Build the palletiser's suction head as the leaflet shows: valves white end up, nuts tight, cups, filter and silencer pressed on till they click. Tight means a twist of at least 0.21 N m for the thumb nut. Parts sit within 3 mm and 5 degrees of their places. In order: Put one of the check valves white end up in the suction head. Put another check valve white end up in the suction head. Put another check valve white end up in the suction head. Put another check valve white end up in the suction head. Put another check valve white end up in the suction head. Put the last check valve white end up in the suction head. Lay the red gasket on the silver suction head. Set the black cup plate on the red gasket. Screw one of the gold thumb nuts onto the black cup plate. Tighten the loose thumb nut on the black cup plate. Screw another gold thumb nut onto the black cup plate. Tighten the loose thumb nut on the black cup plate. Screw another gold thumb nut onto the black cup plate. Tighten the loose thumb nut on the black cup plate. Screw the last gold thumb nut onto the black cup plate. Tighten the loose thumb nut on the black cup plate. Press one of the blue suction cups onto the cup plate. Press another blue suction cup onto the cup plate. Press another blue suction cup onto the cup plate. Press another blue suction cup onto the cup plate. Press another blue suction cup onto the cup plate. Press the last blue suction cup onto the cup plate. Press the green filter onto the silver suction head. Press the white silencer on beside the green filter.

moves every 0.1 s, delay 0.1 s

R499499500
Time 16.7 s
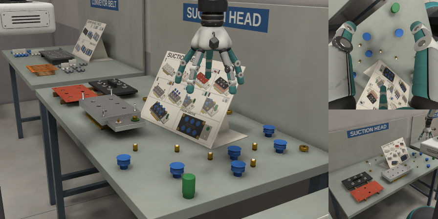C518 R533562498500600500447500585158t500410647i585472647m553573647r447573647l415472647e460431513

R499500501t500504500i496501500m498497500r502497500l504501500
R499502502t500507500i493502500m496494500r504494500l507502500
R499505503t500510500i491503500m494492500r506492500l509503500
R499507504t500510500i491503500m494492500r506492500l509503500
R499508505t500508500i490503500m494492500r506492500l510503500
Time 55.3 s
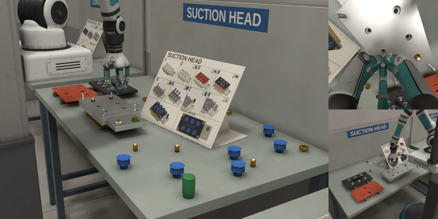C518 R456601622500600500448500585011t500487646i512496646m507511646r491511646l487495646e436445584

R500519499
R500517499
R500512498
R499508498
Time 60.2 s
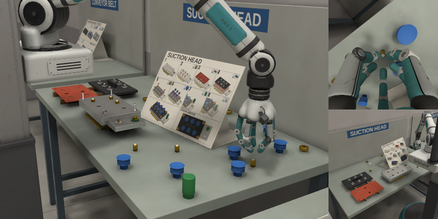C518 R570614509500600500448500585030t500477646i521493646m513518646r487519646l479493646e494485525

R499498501500500500500
hold
hold
R499499500
hold
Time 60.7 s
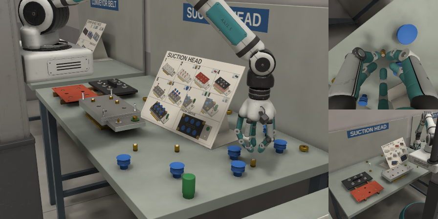C518 R570614509500600500448500585030t500477646i521493646m513518646r487519646l479493646e494486525

R499502501
R499509502
R499515502
R499520502500500499500
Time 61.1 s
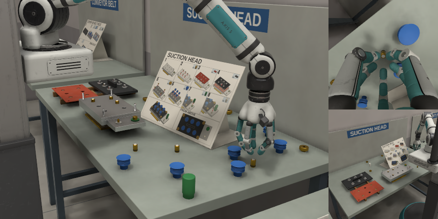C518 R570617510499600500448500585030t500477646i521493646m513518646r487519646l479493646e495487525

R499519501
R498515501
R499508500
hold
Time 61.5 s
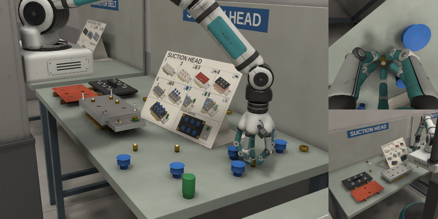C518 R570625510500600500448500585030t500477646i521493646m513518646r487519646l479493646e497493525

R499499500
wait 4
R498498501
hold
hold
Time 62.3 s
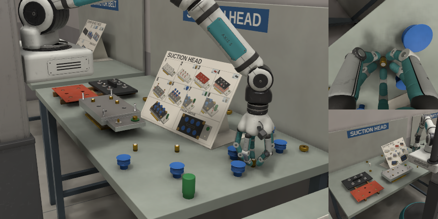C518 R570625510500600500448500585030t500477646i521493646m513518646r487519646l479493646e497493525

hold
Rt500503500i497501500m498498500r501498500l503501500
R499499501500499500500t500504500i496501500m497496500r502496500l504501500
Rt500504500i495501500l504501500
R499498500500499500500t500504500i495501500m497496500r503496500l504501500
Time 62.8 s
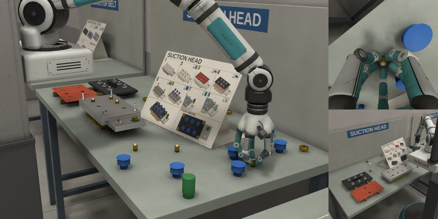C518 R570625511500600500447500585024t500480646i519494647m511516647r488517646l481494646e497493525

Rt500504500i495502500m497496500r503496500l504501500
R499499500500499500500t500504500i495502500m497496500r503496500l504502500
Rt500504500i495502500m497496500r503496500l505502500
R498498500500499500500t500504500i495502500m497495500r503496500l505502500
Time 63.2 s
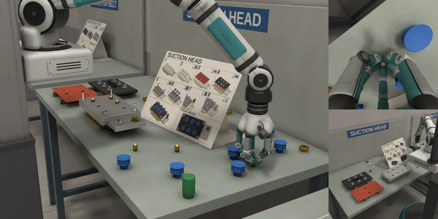C518 R570625510500600500446500584014t500484646i514496647m508512647r491512647l485495647e497493525

R498497500t500501499i496501498m498497498r502498498l503501498
R499495501t500505496i490503493m495492494r505493494l509503494
R499488501500502499500t500509494i485505490m491488490r509488491l514504490
R498481502500503499500t500510494i485505490m491488490r509488491l515505490
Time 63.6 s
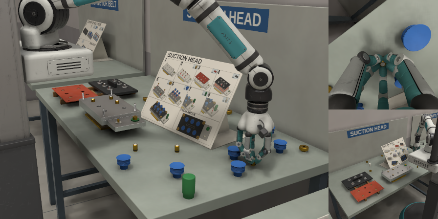C518 R570623511500600500446500584011t500486646i512496647m507510646r492511646l486496646e496491525

R493472509500502500500t500509495m491488491l515504491
R487466519r508489492
R481471528
R478480533
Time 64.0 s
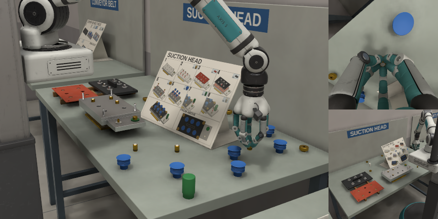C518 R566610518501600500448500585010t500486646i512496646m507510646r492511646l486496646e491478529

R481488528
R486492520
R492496510
hold
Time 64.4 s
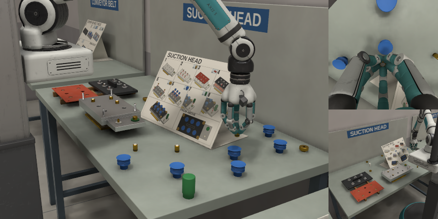C518 R560607528501600500448500585010t500486645i512496646m507510646r492511646l486496646e488472534

hold
hold
hold
hold
B496505500
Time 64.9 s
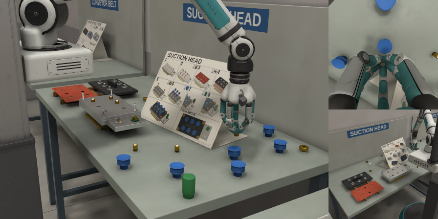C518 R560607527500600500448500585010t500486646i512496646m507510646r492511646l486496646e488472534

B488513500
B481522500
B474530501
B469537501
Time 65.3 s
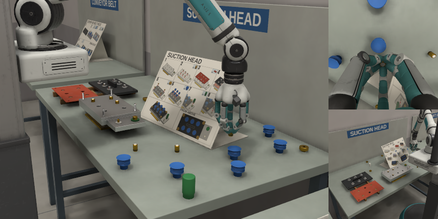C518 R553607529500600500448500585010t500486645i512496646m507510646r492511646l486496646e481471536

B466541501
B464542500
B465541500
B467539501
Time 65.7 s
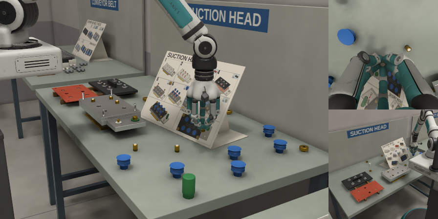C518 R531607537500600500448500585010t500486645i512496646m507510646r492511646l486496646e460472543

B471534501
B476528500
Rr507489492l515503491 B483520500
B491510500
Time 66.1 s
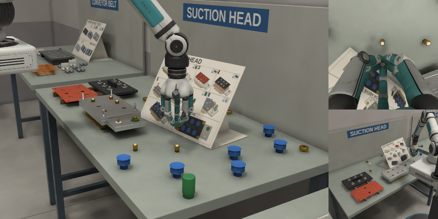C518 R510607544500600500448500585010t500486646i512496646m507510646r492511646l486496646e438472550

hold
hold
hold
hold
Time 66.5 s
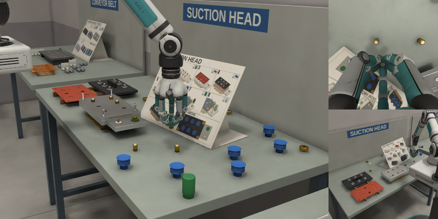C518 R509607544500600500448500585010t500486646i512496646m507510646r492510646l487495646e437472551

hold
hold
hold
hold
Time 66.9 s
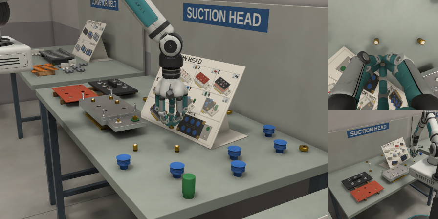C518 R509607544500600500448500585010t500486646i512496646m507510646r492510646l487495646e437472551

R491497507
R481496516
R471494527
R463493534
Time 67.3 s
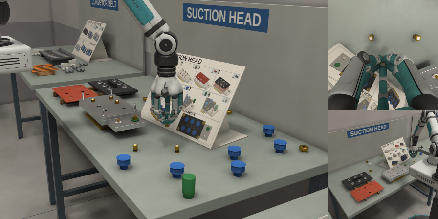C518 R504606549500600500448500585010t500486646i512496646m507510646r492510646l487495646e436469552

R459492538
R457491540
R456491541
R455492541i485505490m492489492r507489493
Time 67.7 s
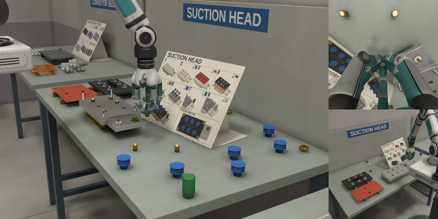C518 R486603567501600500448501585010t500486646i512496646m507510646r492510646l487495646e427459561

R456493540
R456493540
R456493540
R456494540
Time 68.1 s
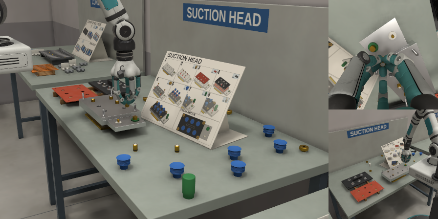C518 R465600587501600500448501585010t500486646i512496646m507510646r492510646l487495646e415449573

R456494540
R457493540
R460494538
R464497533
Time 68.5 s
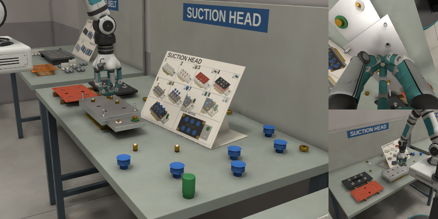C518 R448597603501600499448501585010t500486646i512496646m507510646r492510646l487495646e406445580

R474503523
R485509513
R494507505
R499502501
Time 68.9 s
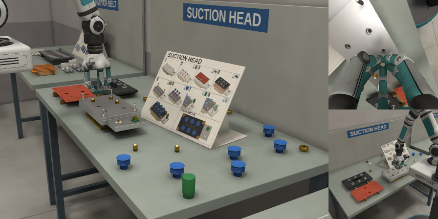C518 R438600613501600499448501585010t500486646i512496646m507510646r492510646l487495646e402445586

hold
hold
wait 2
R501499498
hold
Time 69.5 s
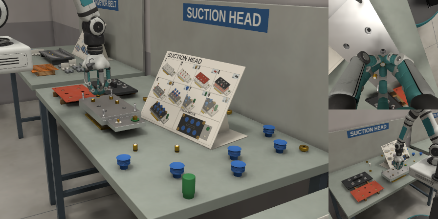C518 R438600613500600500448500585010t500486646i512496646m507510646r492510646l487495646e402445587

hold
R500500499
hold
hold
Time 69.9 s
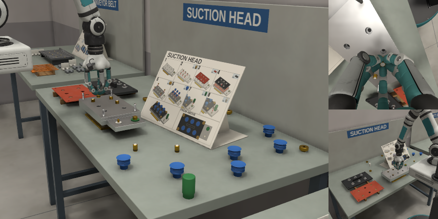C518 R439600613500600500448500585010t500486646i512496646m507510646r492510646l487495646e402446587

R499507498
R499516498500500501500
R499519499
R500518499
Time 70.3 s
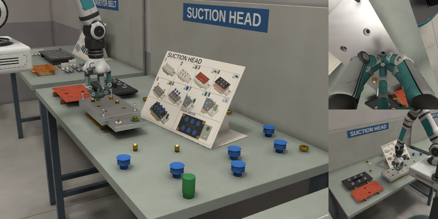C518 R438605613499600500448500585010t500486646i512496646m507510646r492510646l487495646e405448588

R499513499
R499508499
R499506498
R500506498
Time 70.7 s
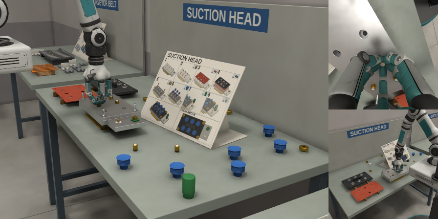C518 R438611613499600500448500585010t500486646i512496646m507510646r492510646l487495646e410453592

hold
R500500499i485504491r507490494l516503491
hold
hold
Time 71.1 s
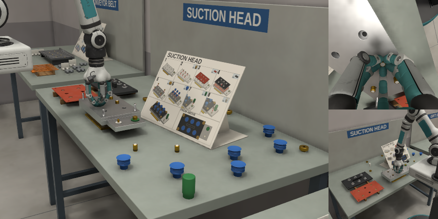C518 R438612613499600500448500585010t500486646i512496646m507510646r492510646l486495646e411453592

Rt500505498i492502496m496494497r504495497l508502496
Rt500501500i500501500m499500500r500500499l501500500
R500498499t500499500i501500500m500501500r500501500l499500500
Rr499500499
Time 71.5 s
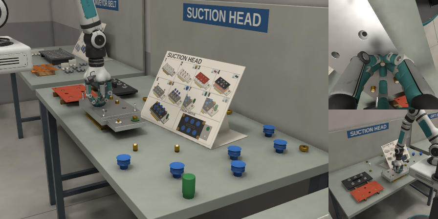C518 R438612613499600500448500585013t500485646i513496647m508511647r491512646l485495647e411453592

Rt500499499i500500499m501500499r500500499l500500499
Rt500499499i501499499m501501499r499501499l499499499
Rt500495499i505498499m503504499r497504500l495498499
Rt500494501i508497500m505506500r497505501l494498500
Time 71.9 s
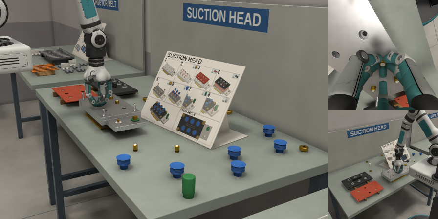C518 R438611613499600500448500585016t500483645i514495646m509512646r490512645l484495646e410453592

Ri506498501m504505501
R499498498i504499501m503504501r498503501
R500488498
R502477496t500499500r499502500
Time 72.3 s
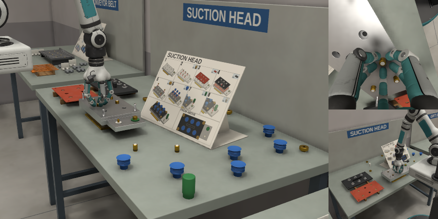C518 R438611613499600500448500585028t500478646i521493647m513518646r487517647l479493646e410453592

R509473486i501500500
R517476474
R527485460
R533495449
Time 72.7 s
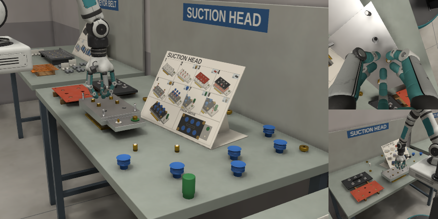C518 R444600605500600500448500585030t500477646i522493647m513518647r487519646l479493646e406446584

R535500445
R534502444
R532506443
R530511442
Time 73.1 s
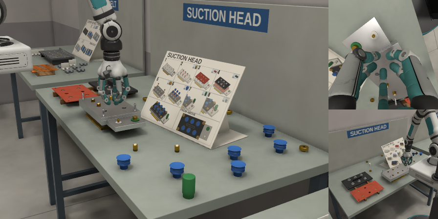C518 R459601581499600501448499585030t500477646i522493647m513518647r487519646l479493646e412447571

R529516443
R529519444
R527519446
R525517450
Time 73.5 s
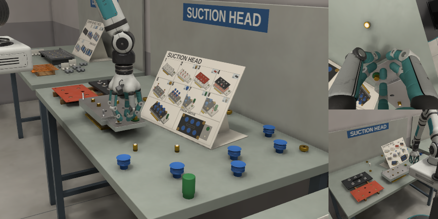C518 R471608556499600501448499585030t500477646i522493647m513518647r487519646l479493646e423454558

R519514461
R513510474
R507505487
hold
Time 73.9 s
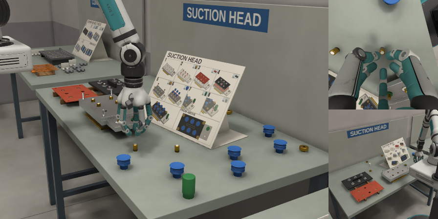C518 R479614540499600501448499585030t500477646i522493647m513518647r487519646l479493646e429462548

R499499500
hold
hold
hold
R499499501
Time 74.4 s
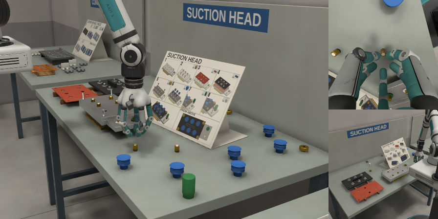C518 R479614540499600500448500585030t500477646i522493647m513518647r487519646l479493646e430462547

hold
hold
hold
R499506500
R499513500500500499500
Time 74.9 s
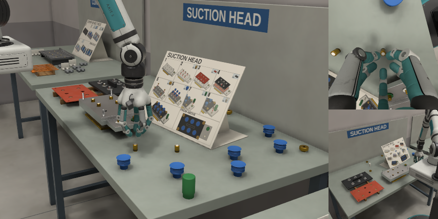C518 R479614540499600500448500585030t500477646i522493647m513518647r487519646l479493646e430462548

R499519500
R498521500
R498518500
R499512500
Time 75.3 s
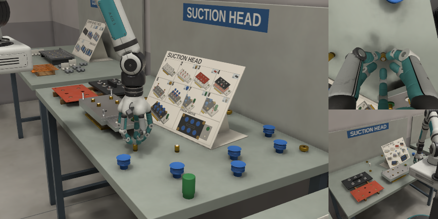C518 R479622541500600500448500585030t500477646i522493647m513518647r487519646l479493646e434468547

R500506500
hold
hold
hold
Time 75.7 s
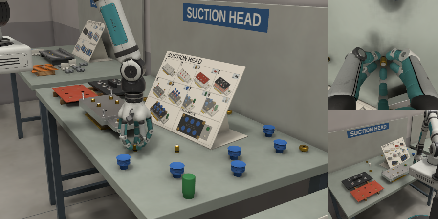C518 R479625541500600500448500585030t500477646i522493647m513518647r487519646l479493646e436470547

R498499500500501500500t500503500i497501500m498497500r502497500l503501500
Rt500505500i495501500m497496500r503496500l504501500
R499499500500501500500i495502500m497496500l504502500
Rt500505500i495502500m497496500r503496500l504502500
R499499500500501500500t500505500i495502500m497496500r503496500l504502500
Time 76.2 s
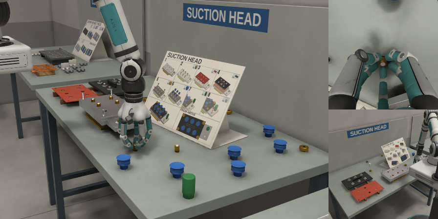C518 R479625541500600500449500586021t500482646i518494647m511515647r489515647l482494647e436470547

Rt500505500i495502500m497496500r503496500l505501500
R499499499500501500500t500505500i494502500m497496500r503496500l505501500
Rt500499500i496501500m499499500r501499500l505501500
R499497500t500503498i495501497m497496497r503496497l504501498
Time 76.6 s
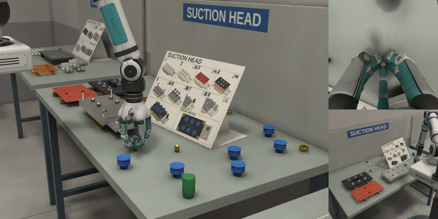C518 R479625540500600500450500587013t500486647i514496648m509512648r491512647l486496647e436470547

R499494500t500507496i490503493m493491493r507491493l509503494
R499486501500499499500t500511494i484505489m491487490r510487490l514505490
R498477505500497499500t500511494m491487491l515505490
R495469518l514505491
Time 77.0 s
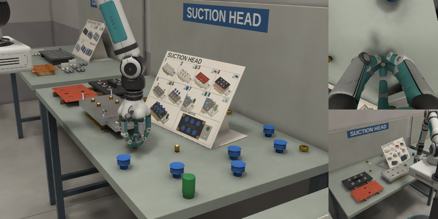C518 R479622541500600500450500586011t500487646i512496647m508511646r492511646l487496646e434468547

R490467534
R487471549
R485476558
R484480561
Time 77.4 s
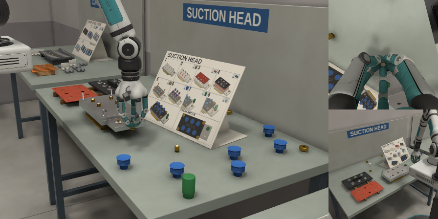C518 R476609555501600500448501585011t500487646i512496647m508511646r492511646l487496646e426457556

R484482562
R484484562
R485485561
R486487558
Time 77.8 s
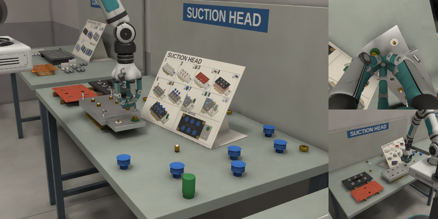C518 R470601582501600499448501585011t500487646i512496647m508511646r492511646l487496646e418451571

R487490553
R491499537501500501500
R495507521
R498507509
